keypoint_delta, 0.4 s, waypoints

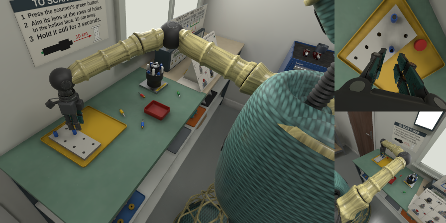R -342 656 613, 0 100 1, -5 -1 100, 30. Camera 743, 7 66 75, 99 -10 0

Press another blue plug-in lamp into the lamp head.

R501508500
